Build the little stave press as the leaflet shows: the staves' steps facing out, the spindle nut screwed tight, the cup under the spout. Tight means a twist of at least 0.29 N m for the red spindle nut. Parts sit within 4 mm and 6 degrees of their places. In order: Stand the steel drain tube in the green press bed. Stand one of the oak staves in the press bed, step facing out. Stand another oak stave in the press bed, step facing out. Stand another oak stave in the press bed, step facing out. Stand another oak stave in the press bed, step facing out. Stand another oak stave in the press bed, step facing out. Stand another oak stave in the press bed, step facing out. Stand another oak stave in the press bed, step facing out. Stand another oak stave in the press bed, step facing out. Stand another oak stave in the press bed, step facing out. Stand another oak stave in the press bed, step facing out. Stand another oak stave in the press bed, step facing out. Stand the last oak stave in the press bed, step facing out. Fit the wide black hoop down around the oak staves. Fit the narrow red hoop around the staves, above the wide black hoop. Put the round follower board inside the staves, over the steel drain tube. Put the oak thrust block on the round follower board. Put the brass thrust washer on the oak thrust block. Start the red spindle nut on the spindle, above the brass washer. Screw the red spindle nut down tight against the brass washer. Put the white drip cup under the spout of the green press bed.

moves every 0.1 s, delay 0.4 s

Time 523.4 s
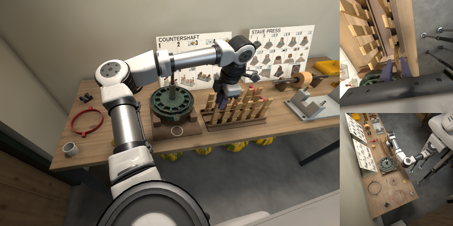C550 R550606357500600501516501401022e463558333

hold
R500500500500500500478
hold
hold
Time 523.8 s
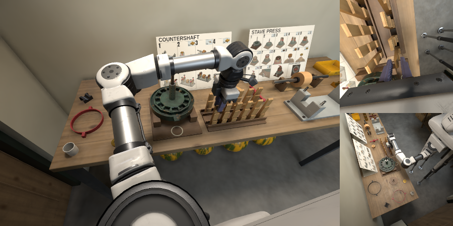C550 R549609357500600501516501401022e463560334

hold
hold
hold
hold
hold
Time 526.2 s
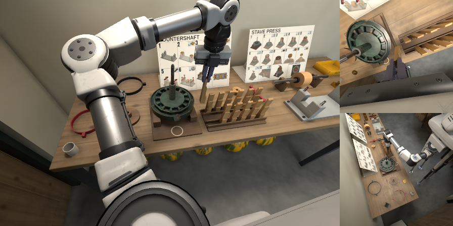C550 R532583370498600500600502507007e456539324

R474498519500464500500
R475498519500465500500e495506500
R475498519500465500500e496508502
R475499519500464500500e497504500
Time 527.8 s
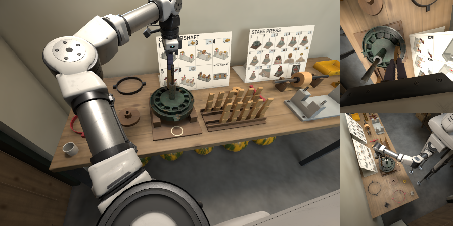C550 R498585395500600498484502599007e450538321

R499510499
R500511500
R501511500
R501510500
R500506500
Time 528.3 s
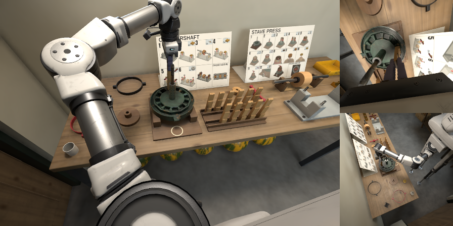C550 R498587395500600499483501599007e449539320

hold
hold
R500500500500500500514
R500500500500500500511
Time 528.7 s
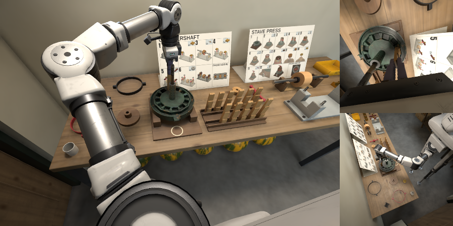C550 R498592395500600500483500599007e448541320

hold
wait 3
R500498500
R500488500
R503479499500500501504
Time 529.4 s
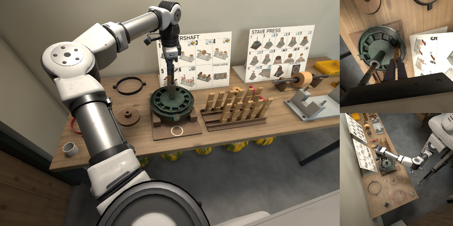C550 R498592395500600500483500599007e448541320

R520483492
R540494483
R552506478
R556513477
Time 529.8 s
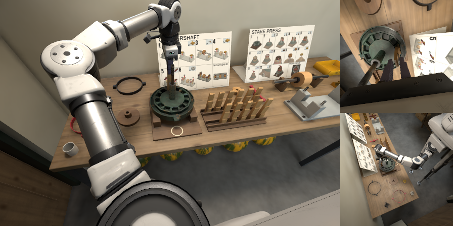C550 R498589395500600500483500599018e449540320

R556516477
R556517477
R555518477
R550520478e524508514
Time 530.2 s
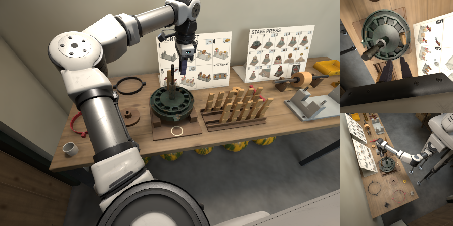C550 R514587388499600500483500599022e453537321

R537519484
R523516491
R511510496
hold
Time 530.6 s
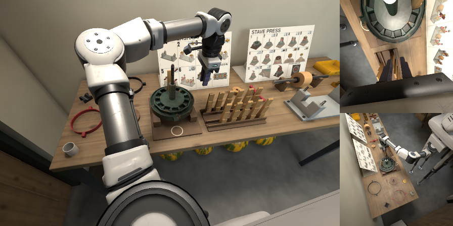C550 R535594380499600500483500599022e463537326

hold
hold
R499505500
R499511500
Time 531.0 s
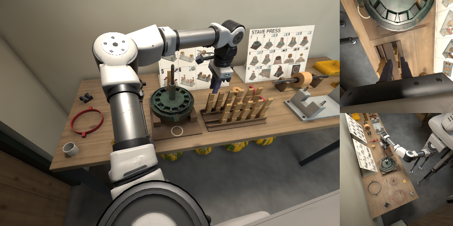C550 R546601375499600500483500599022e469540330

R498515501
R499516501
R500513500
R500510499
R500505500
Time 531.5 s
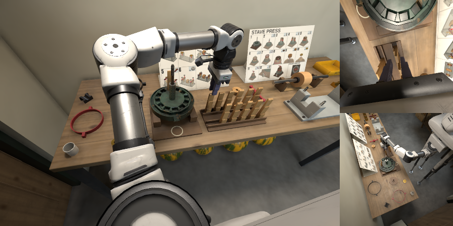C550 R546603375499600500483500599022e469541330

hold
R500500500
R500500500500499500478
R500500500
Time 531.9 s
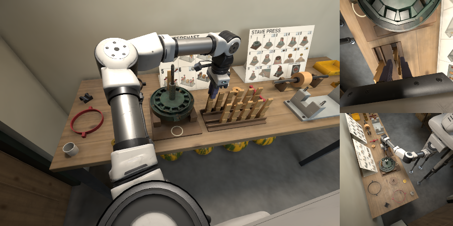C550 R546609375499600500483500599022e468543331

R500500500500500500500
hold
hold
hold
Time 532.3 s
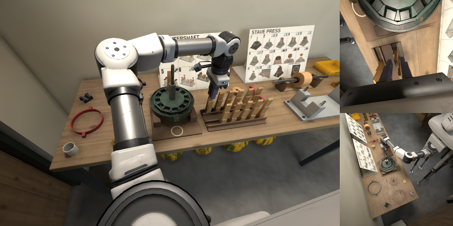C550 R546609375499600500483500598022e468544331

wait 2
R500488500
R498475500500502500500
R489463498500509500500
R479458495500518500500e482489489
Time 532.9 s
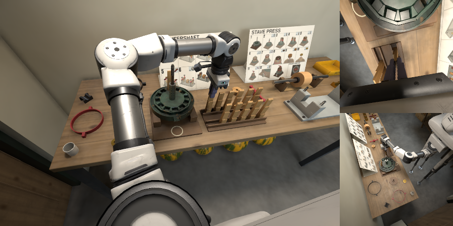C550 R546609375499600500483500598007e468544331

R471453493500525500500e474499489
R466451492500529500500e473500488
R463451492500531500500
R462453492500532500500
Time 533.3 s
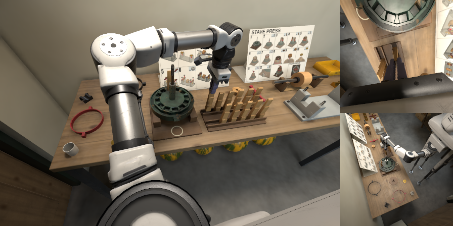C550 R544600375499600500488500599007e467540329

R461459492500533501500
R461466493500533501500
R461474493500534500500e477497483
R461481493499534500500
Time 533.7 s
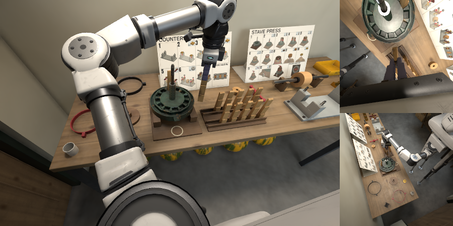C550 R533583372500600501522499598007e456538323

R462490494500533500500
R463499496500533501500
R466505501500534501500e481511489
R471508506500534500500e485504488
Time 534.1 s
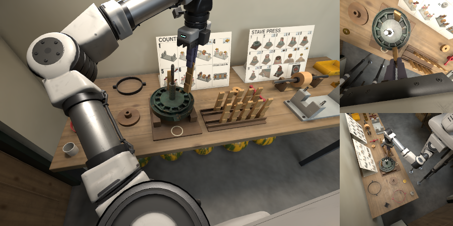C550 R515565368500600501569499573007e446536316

R476511511500533500500e490502491
R480513515500533500500e494506497
R484516520500533500500e498504500
R487518524501534500500e501505504
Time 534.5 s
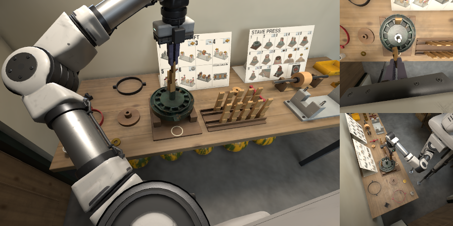C550 R500564367500600501595500533007e437540311

R490519526501534500500e503512509
R493521527501533500500e506516514
R499523528501532501500e510507513
R504523528501531501500e513505514
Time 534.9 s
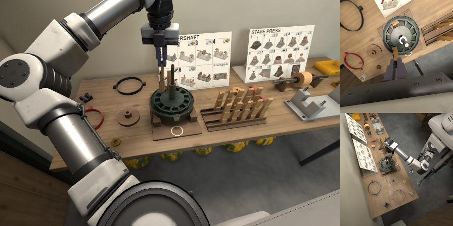C550 R491568371500600500600500491007e434541309

R508520523501524500500e513507514
R509517517500515500500
R505510509500507500500
hold
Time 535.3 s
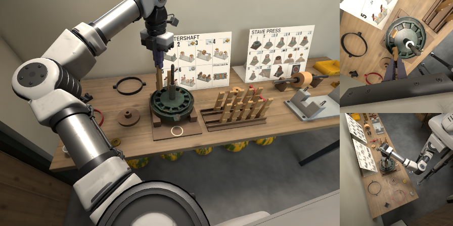C550 R488578384500600500581500442007e437546313

R500500500
hold
hold
R501504500
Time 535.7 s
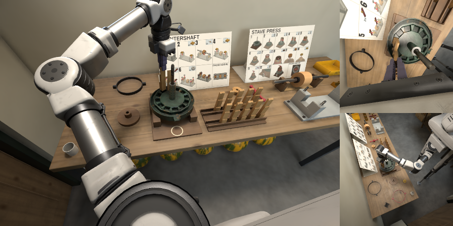C550 R491584391500600500565500424007e442548318

R501509500
R500512500
R500512500
R500512499
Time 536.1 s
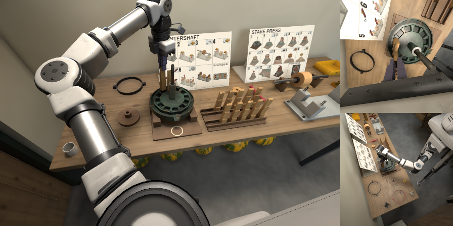C550 R491585391500600501564500424007e441548318

R500511500
R500507500
R500502500500501500500
hold
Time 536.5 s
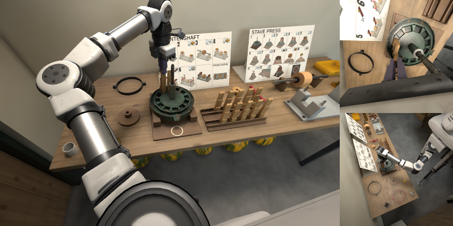C550 R491589391500600501564500424007e441550319

hold
R500501500500500500514
R500501500500500500511
hold
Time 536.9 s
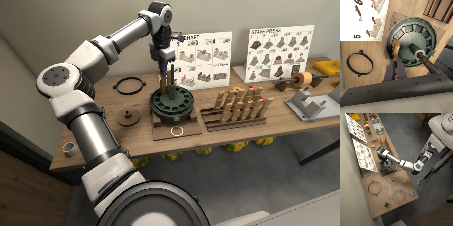C550 R491592391500600501564500423007e440552319

hold
R500497500
R500486500
R504474500500501500504
R520470499500506500500
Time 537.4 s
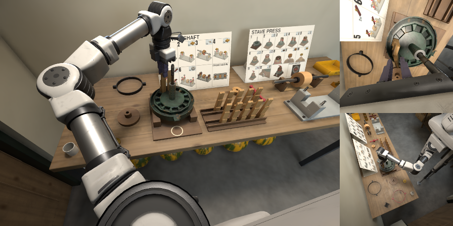C550 R491592391500600501564500423021e440552319

R539475497500510500500
R555490496500512500500
R562505495500512500500
R565514491500512500500
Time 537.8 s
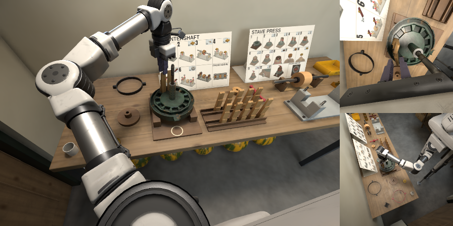C550 R491587391500600501564500423018e441549319

R564516485500511500500
R561517477500511500500
R557517471500511500500
R553517464500511500500
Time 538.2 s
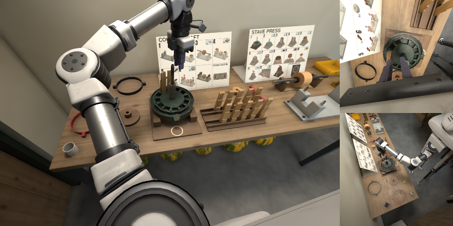C550 R508581390501600501552500415022e452546325

R549517458500511499500
R545518455500511499500
R541518457500510500500
R531519467499508500500
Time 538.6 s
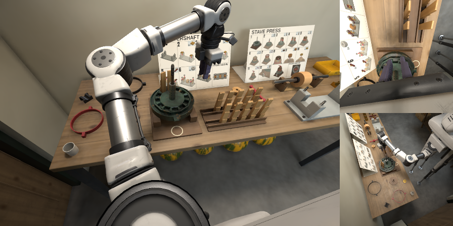C550 R537588381500600501536501407022e464548331

R520517479499505500500
R508511491
Re501506502
R500500501500500499500
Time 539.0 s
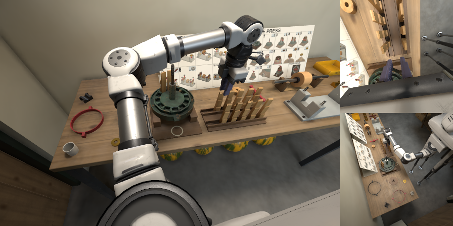C550 R556596364500600501521501402022e472550334

hold
R500501500
R500505500
R500510501
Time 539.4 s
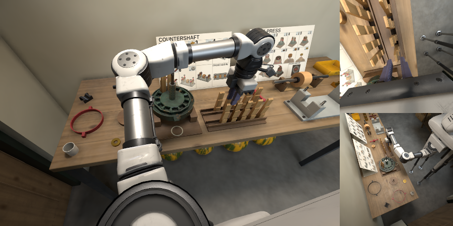C550 R561601359500600500517500401022e475552336

R501514501
R501515501
R500513500
R500510500
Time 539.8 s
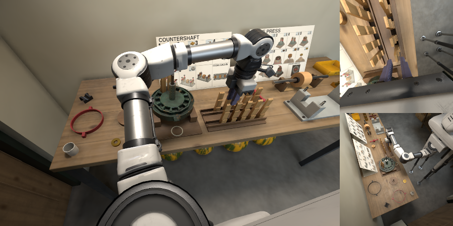C550 R561602359500600500517500401022e475554336

R500506500
R500502500
hold
R500499500500500500478
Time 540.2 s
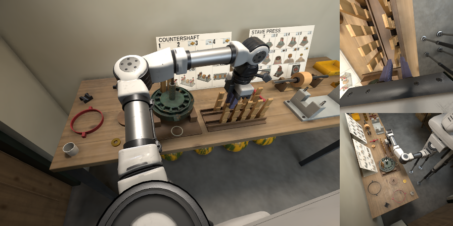C550 R562607359500600500517500401022e474556336

R500500500
hold
hold
hold
hold
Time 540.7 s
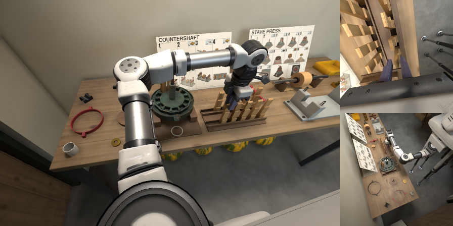C550 R562609359500600500517500401022e474557337

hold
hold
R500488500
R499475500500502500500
